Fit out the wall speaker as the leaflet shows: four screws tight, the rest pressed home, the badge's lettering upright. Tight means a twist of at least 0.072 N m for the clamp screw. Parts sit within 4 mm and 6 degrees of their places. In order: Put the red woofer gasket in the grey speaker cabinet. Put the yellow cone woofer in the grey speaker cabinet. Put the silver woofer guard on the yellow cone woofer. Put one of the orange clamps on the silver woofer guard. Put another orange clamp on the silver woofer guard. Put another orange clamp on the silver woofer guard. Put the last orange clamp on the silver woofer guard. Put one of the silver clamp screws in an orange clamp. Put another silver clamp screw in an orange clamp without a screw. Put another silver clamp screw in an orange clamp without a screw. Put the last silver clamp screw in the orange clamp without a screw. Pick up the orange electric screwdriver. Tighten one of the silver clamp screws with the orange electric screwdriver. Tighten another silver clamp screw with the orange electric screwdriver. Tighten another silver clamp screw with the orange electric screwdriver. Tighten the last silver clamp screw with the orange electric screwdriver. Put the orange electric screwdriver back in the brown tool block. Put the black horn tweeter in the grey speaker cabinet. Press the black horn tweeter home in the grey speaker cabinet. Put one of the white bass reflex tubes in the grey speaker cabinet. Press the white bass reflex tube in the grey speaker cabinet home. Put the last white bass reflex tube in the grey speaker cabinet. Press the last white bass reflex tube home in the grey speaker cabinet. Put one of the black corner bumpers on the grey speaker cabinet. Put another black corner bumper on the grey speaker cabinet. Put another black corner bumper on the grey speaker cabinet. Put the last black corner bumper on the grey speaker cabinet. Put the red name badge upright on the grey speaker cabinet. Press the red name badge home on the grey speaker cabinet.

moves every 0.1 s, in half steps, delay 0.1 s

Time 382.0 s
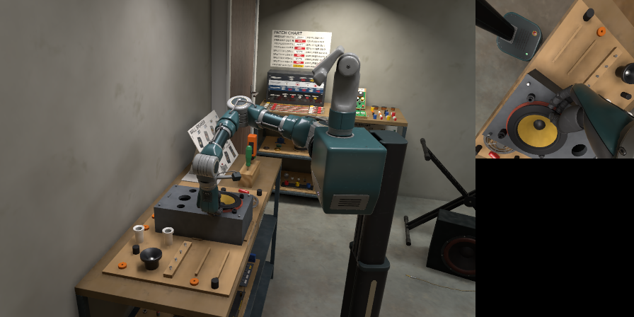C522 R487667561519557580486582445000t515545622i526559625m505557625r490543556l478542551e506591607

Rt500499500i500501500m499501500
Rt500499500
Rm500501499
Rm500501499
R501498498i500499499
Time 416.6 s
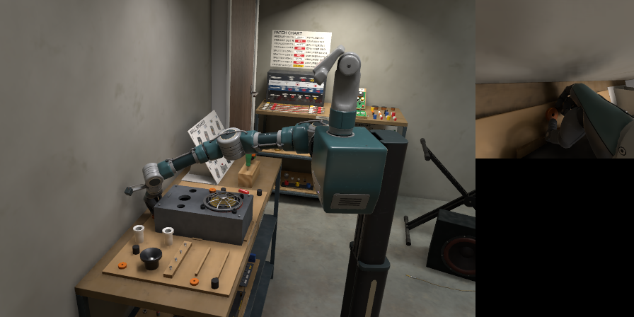C522 R422701595529595491448524582013t517527606i517568607m506544574r490540566l479540559e498618590

Rt500503500i500496501
Ri500496501
hold
Rt501502501i501496501
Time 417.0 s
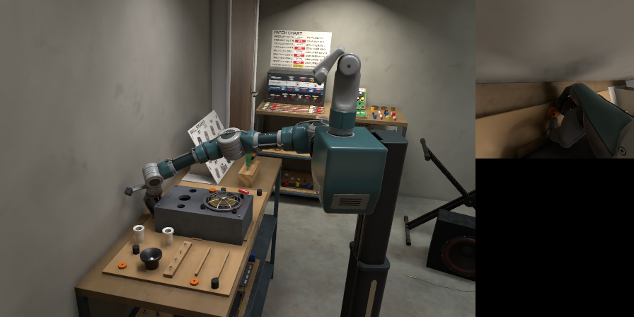C522 R422701595529595491448524582009t516530606i518565607m506544574r490540566l479540559e498618590

Ri500496501
Rt501502501i500498501
Rt501503500i500501500
R509504492
R508490493t501503500
R507478495
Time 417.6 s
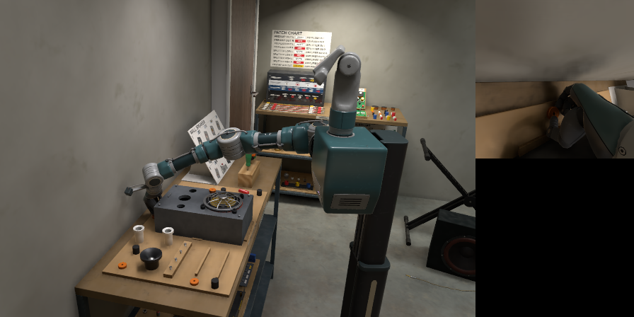C522 R422701594530595490448525582007t517533606i517566607m506544574r490540566l479540559e499618591

R505466497t501502500
R506470499i500501500
Rt500500501
R504496498t500499499i500497499
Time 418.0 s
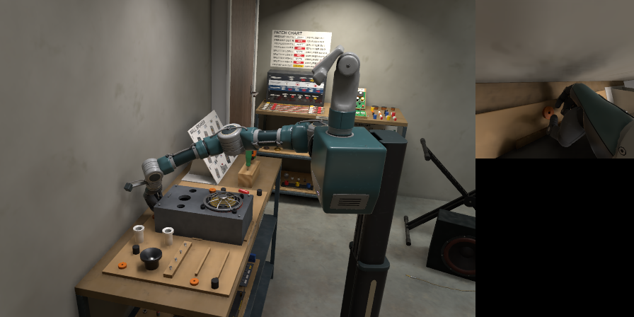C522 R422696594530595490448525581005t518535606i518566608m506544574r490540566l479540559e499615594

Rt500498500i500498500
Rt500502500i500495500
Ri501496501
Ri501495500
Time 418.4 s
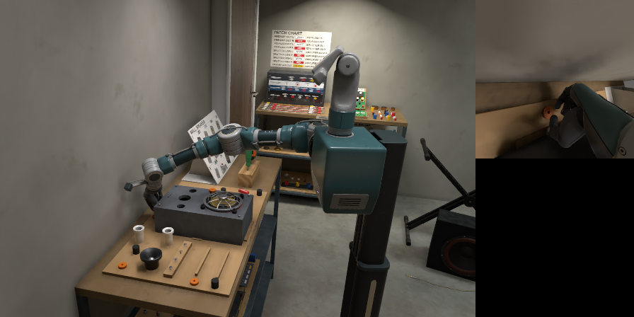C522 R422696594531595490448525581004t518534606i518563608m506544574r490540566l479540559e499615594

Ri501495500
Ri500495500
Rt500496500i500495500
Ri500495500
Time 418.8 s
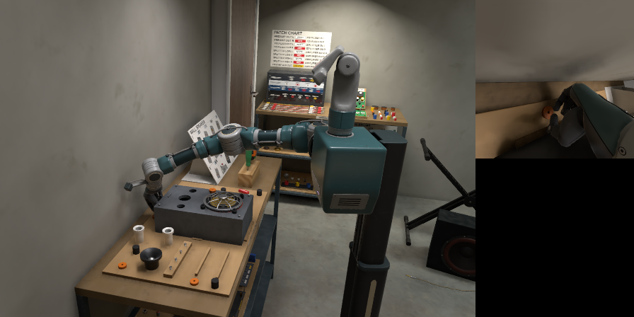C522 R422696594530595490448525581000t518536606i519557608m506544574r490540566l479540559e499615594

Ri501495500
Rt500501499i500499499
Rt500504498i500498498m500500499r500500499
R502500497t500502499i500502499
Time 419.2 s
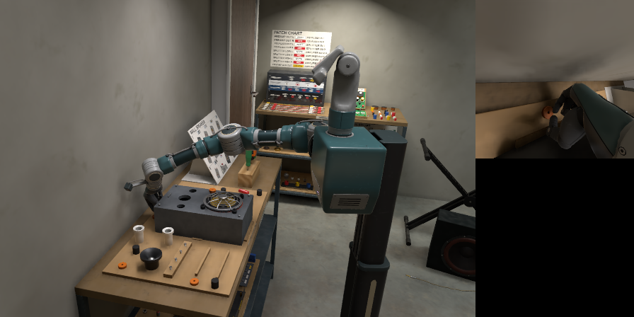C522 R422696594530595490448525581000t518534606i519553607m506544574r490540566l479540559e499615594

R502502497t499493501i498511501m499500500r500501500
Rt499486501i498519501m500500501r500500501
Rt499486501i498517500
Ri499511500
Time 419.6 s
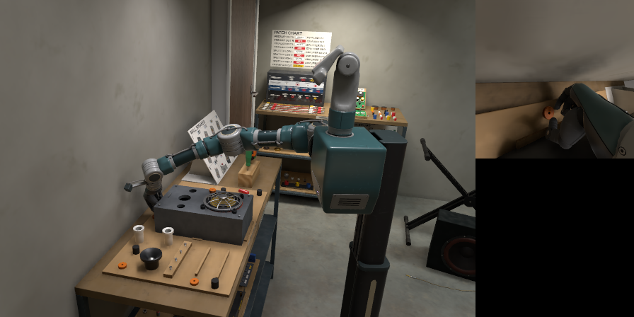C522 R422696594530595490448525581014t517526606i517566608m506544574r490540566l479540559e499615593

Ri499505500
hold
Rt500499500
hold
R504502498
R505514497
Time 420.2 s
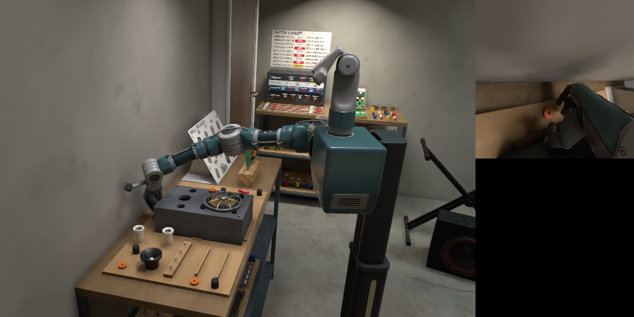C522 R422696594530595490448525581024t517520606i516574608m506544574r490540566l479540559e499615593

R505524494
R505528494
R502522497
R502514497
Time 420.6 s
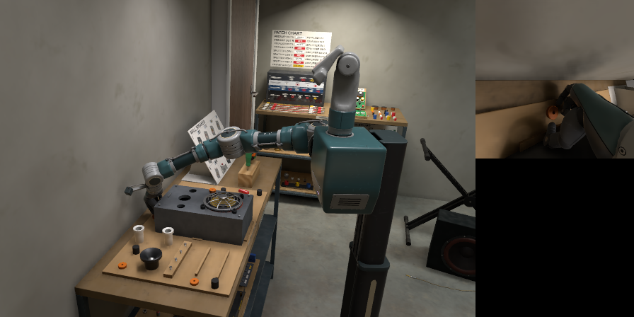C522 R422700594531595490448525582024t517520606i516573607m506544574r490540566l479540559e499618592

R504512495t500503500i500498502
Rt500504500i500497502
Rt500505500i500497502
Rt500504500i500497502
